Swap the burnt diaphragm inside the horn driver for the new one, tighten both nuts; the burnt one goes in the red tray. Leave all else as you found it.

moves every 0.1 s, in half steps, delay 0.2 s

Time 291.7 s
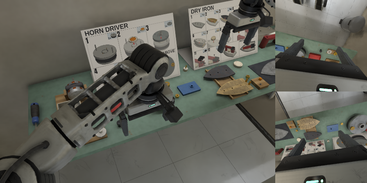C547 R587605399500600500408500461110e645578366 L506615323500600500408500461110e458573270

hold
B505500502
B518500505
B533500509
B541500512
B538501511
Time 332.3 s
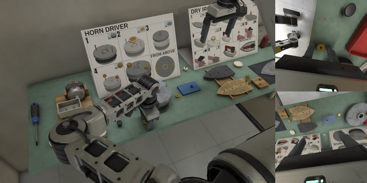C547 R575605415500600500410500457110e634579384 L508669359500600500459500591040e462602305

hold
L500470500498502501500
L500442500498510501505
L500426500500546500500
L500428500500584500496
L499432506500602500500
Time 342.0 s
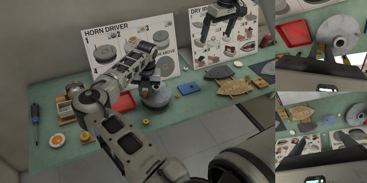C547 R575605415500600500409500458110e634578384 L507652383500600500600500503024e473592320

L498500501500380500500
L498500501501380502500
L498500501501378502500e499502498
L498500501500378500500
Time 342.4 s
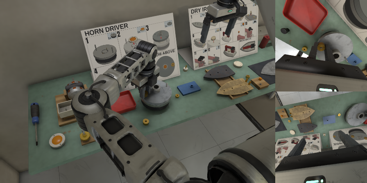C547 R575605415500600500409500457110e634578384 L507652383500600500561500580024e473593320

L498500501500380500500e499500498
L498500501500380500500
L498500501500378500500
L498500501500378500500e500502500
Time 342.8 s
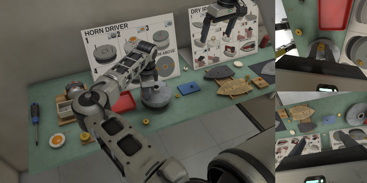C547 R575605415500600500410500457110e634579384 L508652383500600500476500597024e473593320

L498500501500378500500
L498500501500380500500
L498500501500380500500e500502500
L500500500500378500500
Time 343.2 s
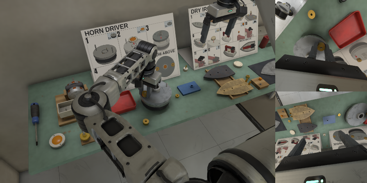C547 R575605415500600500410500457110e634579384 L507652383500600500415500552024e473594319

L500500500500378500500
L500500500500380500500
L500500500500380500500e502500503
L500500500500378500500
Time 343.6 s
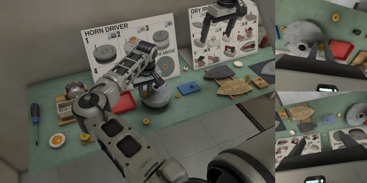C547 R575605415500600500410500457110e634579384 L507652383500600500410500456024e473595319

L500500500500378500500
L500500500500380500500
L500500500500380500500e502502503
L500500500500380500500
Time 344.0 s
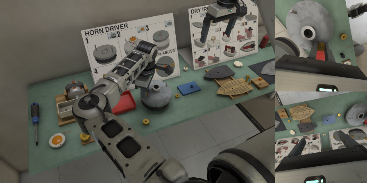C547 R575605415500600500410500457110e634579384 L507652383500600500478500402024e473596319

L498500501500388500500
L498500501500428500500
L498500501500472500500
hold
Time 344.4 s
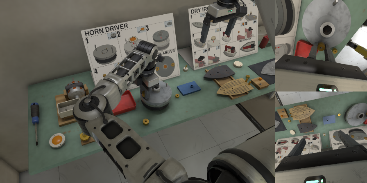C547 R575605415500600500409500457110e634579384 L507652383500600500560500420024e474598319

hold
L500502500500550500515
L500502500500600500513e498490501
L500502500500620500500
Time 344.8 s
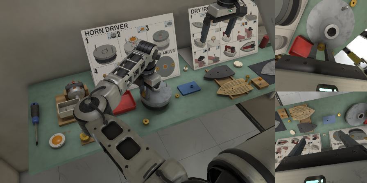C547 R575605415500600500409500457110e634579384 L507652383500600500570500428024e474598319

L500500500500620500500
L500500500499622498500
L500500500500622500500e500488503
L500500500500620500500
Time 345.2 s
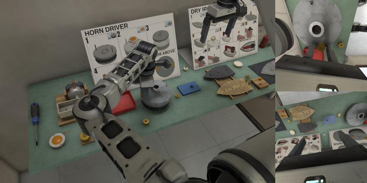C547 R575605415500600500410500457110e634579384 L507652383500600500497500400037e473597319

L500500500500620500500
L500500500500620500500
L502500499500622500500
L500500500500622500500e500492500
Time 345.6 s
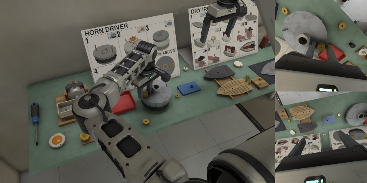C547 R575605415500600500410500457110e634579384 L507652383500600500420500439037e473595319

L500500500500620500500
L500500500500620500500
L500502500500620500500
L500500500500620500500e501488504
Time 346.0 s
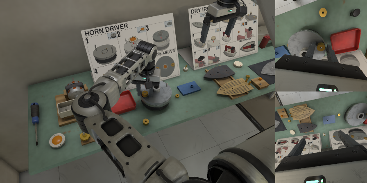C547 R575605415500600500410500457110e634578384 L507652383500600500403500524037e473594319

L500498500500622500500
L500498500500622500500
L500500500500620500500
L500502500500620500500
